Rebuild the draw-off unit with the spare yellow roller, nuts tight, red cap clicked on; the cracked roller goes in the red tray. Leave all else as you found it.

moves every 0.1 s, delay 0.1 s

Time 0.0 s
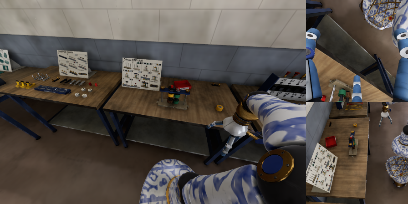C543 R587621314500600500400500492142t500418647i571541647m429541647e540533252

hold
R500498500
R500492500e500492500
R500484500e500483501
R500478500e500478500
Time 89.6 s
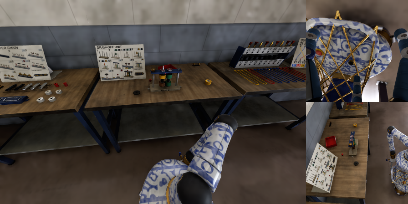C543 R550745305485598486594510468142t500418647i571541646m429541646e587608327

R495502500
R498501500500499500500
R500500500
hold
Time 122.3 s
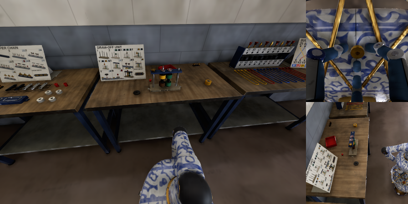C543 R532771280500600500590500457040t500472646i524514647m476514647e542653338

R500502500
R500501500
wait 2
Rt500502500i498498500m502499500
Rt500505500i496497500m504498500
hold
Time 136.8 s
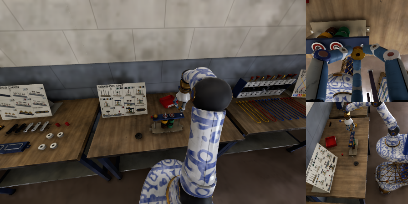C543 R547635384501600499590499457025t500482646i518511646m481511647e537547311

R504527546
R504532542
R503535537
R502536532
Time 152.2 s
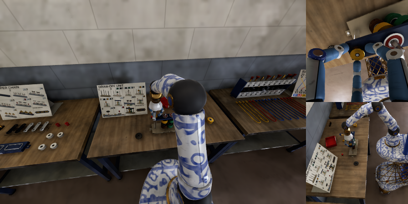C543 R502645370501600500576499435035t500475647i521512647m477514647e520543302

R500500499500494501500t500502499i499499499m502499499
R500500499500489501500t500512495i486492493m514492493
R500500500500483500500t500519490i475486484m524486485
R500500500500469500500t500515493i481488489m518490490
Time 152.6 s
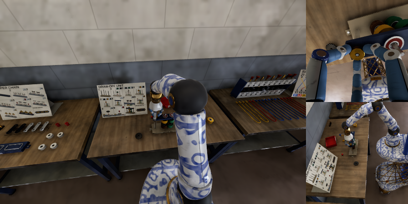C543 R502645370500600500583500445025t500480646i518511646m482510645e520543302

R500499500500455500500t500520490i475485484m524487485
R500499500500448500500t500523488i471482479m528484481
R500499500500446500500t500526485i468480475m532482477e512500502
R500499500500447500500t500528482i466478471m534481473
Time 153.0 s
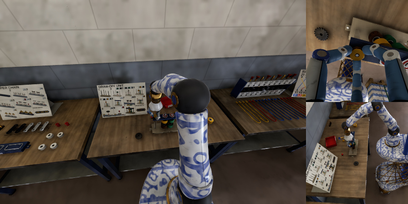C543 R502645370501600500600499507023t500481645i516511645m483510645e524543303

R501499500500448501500t500528482i465478470m535480472
R500499500500447501500t500527483i466479472m534481474
R500499500500446500500i467479473m533482475
R500499500500447500500
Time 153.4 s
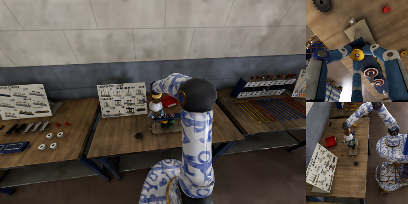C543 R502645370500600500567500575022t500481645i516510645m483510645e528543304

R500499500500446500500
R501499501500447500500
R500499501500447500500
R500499501500447500500
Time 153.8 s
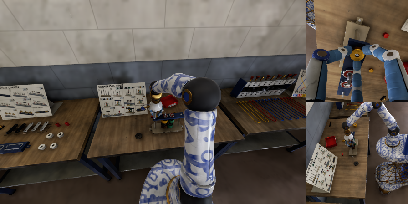C543 R502645370500600500494500600022t500481645i517510645m483510645e531543305

R500499500500447500500
R500499500499447500500e514503505
R500499501499447500500
R500499501500446501500
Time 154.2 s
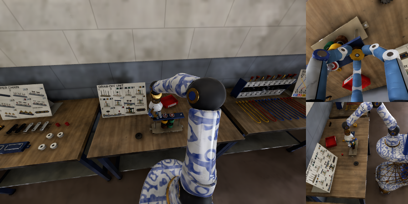C543 R502645370500600500425500566022t500481645i517510645m483510645e536544307

R500499500500447501500t500527484m531482476
R500499500500447500500
R500499500500447500500
R500499500500447500500t500526484i467481474
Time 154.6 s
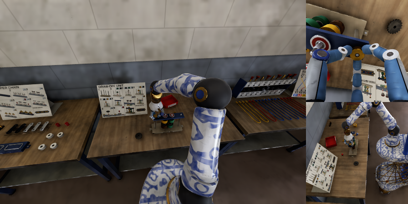C543 R502645370500600500400500494022t500481645i517509645m484510645e541546308

R500499500500447500500
R500499500500447500500e516507507
R500499500500447500500
R500499500500447500500
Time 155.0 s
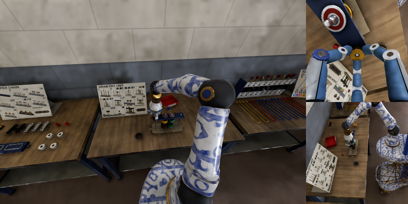C543 R502645370500600500433500425022t500481645i517510645m483510645e547549311

R500499500500447500500
R501499500500447500500
R501499500500451500500i467480473
R501499500500468500500
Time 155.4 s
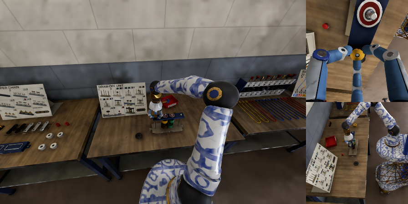C543 R502645370500600500504500400022t500481645i516510645m483510645e553553314

hold
hold
R501499500500500500500
hold
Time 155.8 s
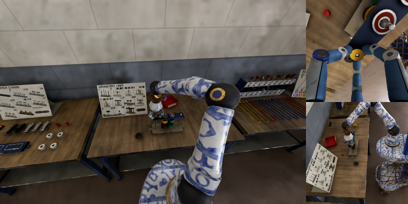C543 R502645370500600500523500403022t500481645i516510645m483510645e554553315

hold
R501499500500503500500t500521489i474483482m526486483
R500499500500505500500t500507497i490494495m510495496
R500499500500507500500t500499500i500501500m499500500
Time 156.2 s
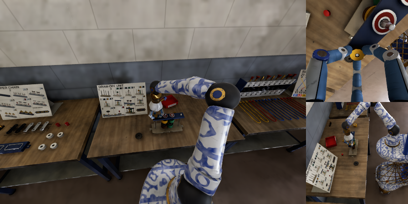C543 R502645370500600500522500402023t500481645i517510645m483510645e554553314

R501499500500512500500t500499500i500501500m499500500
R500500500500528500500t500498500i501501500m498500500
R500500499500544500500t500498500i501501500
R499500500500553500500t500496499i503502499m497500499
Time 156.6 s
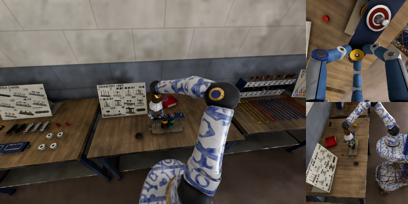C543 R502645370500600500492500400028t500479646i519511646m481512646e550551313

R500499500500554500500i502502499e487493494
R500499500500554500500t500498500i503502500m498501500
R500500499500554500500t500498501m498501501
R499500500500554500500t500498501i502501501m498502501
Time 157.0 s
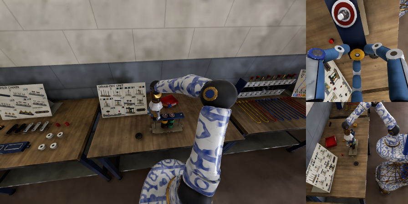C543 R502645370500600500423500436034t500475645i521513645m479512645e544547310

R500499500500554500500t500498501i502501501
R500499500500554500500t500498501m498501501
R500500500500555500500
R500500500500554500500
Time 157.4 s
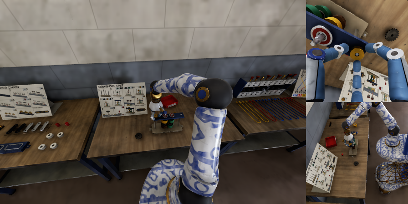C543 R502645370500600500400500510038t500473646i523514646m477513646e539545307

R500499500500554500500
R500499500500553500500
R500500500500554500500i501500500
R500500500500554500500
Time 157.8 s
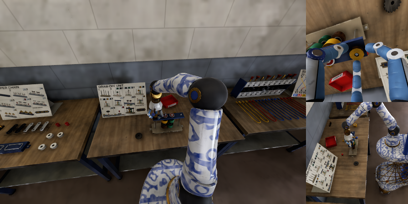C543 R502645370500600500437500578039t500472647i523514647m476514647e534544306

R500500500500554500500
R500500500500554500500
R500500500500554500500
R500499499500554500500e494499498
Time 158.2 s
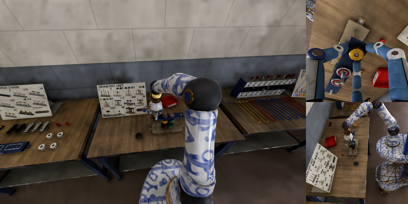C543 R502645370500600500512500599040t500472647i524514647m476514647e529543304

R500499499500554500500
R500500500500554500500
R500500500500554500500
R500499500500554500500
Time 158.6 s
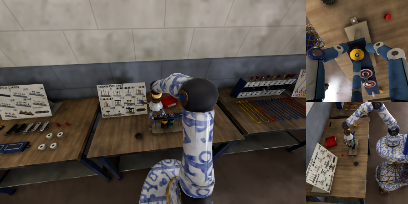C543 R502645370500600500579500561040t500472647i524514647m476514647e526542303

R500499500500554500500
R500500500500554500500
R500500500500554499500
R500500500500554499500
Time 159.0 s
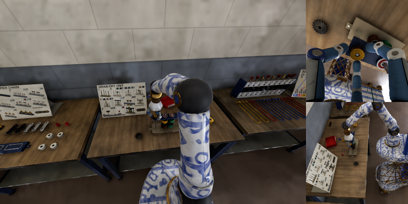C543 R502645370500600500599500486040t500472647i524514647m476514647e522542302

R500500500500550500500
R500500500500531500500
R500500500500512500500
R500500500500502500500
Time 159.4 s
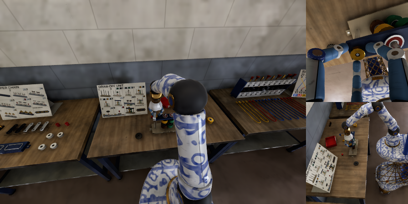C543 R502645370500600500575500434040t500472647i524514647m476514647e520542301

hold
Rt500503500i497499500m502499500
R500499500500499500500t500505500i496498500m504498500
R500499500500498500500t500505500i496498500m504498500
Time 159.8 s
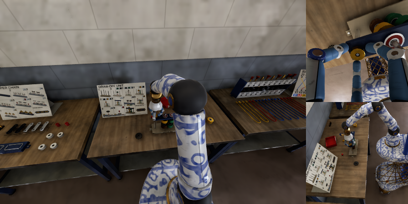C543 R502645370500600500575500434036t500475647i523513647m477513647e520542301

R500500500500495500500t500505500i496498500m504498500
R500500500500493500500t500501500i499499500m501500500
R500500500500489500500t500511495i485492493m514492493
R500500500500483500500t500521489i473484483m527485483
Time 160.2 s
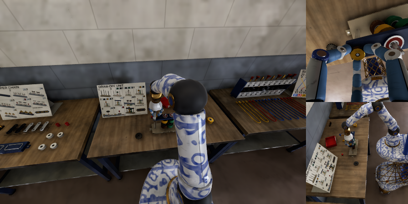C543 R502645370500600500582500442027t500479646i519511646m481511646e520542302

R500500500500469500500t500517492i478487487m522488488
R500499500500455500500t500517491i477486485m524488486
R500499500500448500500t500519490i474483483m527487483
R500499500500447500500t500522488i472482480m530485480
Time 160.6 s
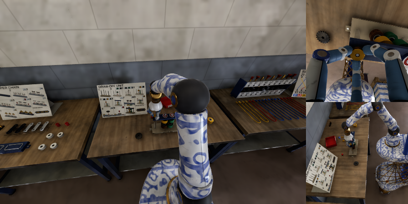C543 R502645370501600500600499497023t500482645i517511645m482509645e523542302

R500499500500447500500t500524486i470480477m533484477e512500502
R500499500500447501500t500525485i470480476m534484475
R501499500500447501500i471479477m534484476
R500499500500446500500t500524486i472480478m533485477
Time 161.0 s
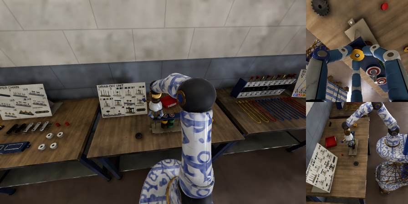C543 R502645370500600500573500568023t500482645i516511645m482508645e527543303

R500499500500447500500
R500499501500446500500
R500499501500446500500t500523487i473480479m532486478
R500499501500447500500
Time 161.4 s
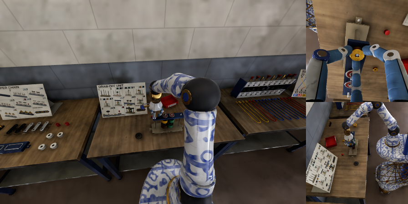C543 R502645370500600500503500600023t500482645i516511645m482508645e530543305

R500499501500448501500
R500499501500447501500
R500499501500446500500
R499499501500447500500m531487479e513503506
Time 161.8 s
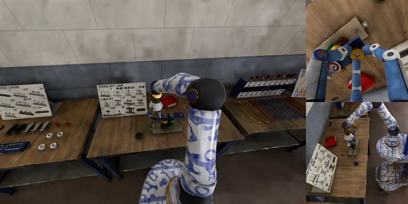C543 R502645370500600500432500574023t500481645i517510645m483509645e534544306

R499499500500447500500
R499499500500447500500
R499499500500447500500
R499499500500447500500
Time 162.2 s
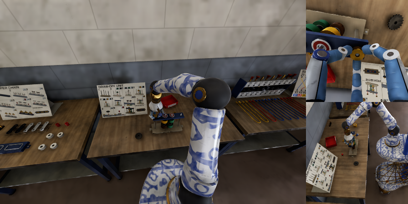C543 R502645370500600500400500505023t500481645i517510645m483509645e540545308

R499499500500446500500i472482480m530486480
R499499500499447500500
R500499500499447500500e517508508
R500499499500446500500
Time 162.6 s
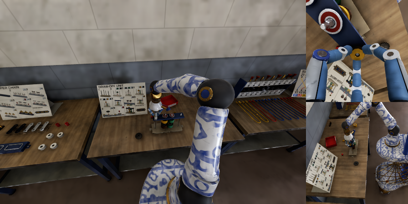C543 R502645370500600500426500433023t500481645i517510646m483509645e545548310

R500499499500447501500t500522488i473482481m529487481
R500499499500447500500
R500499499500446500500
R500499499500450500500
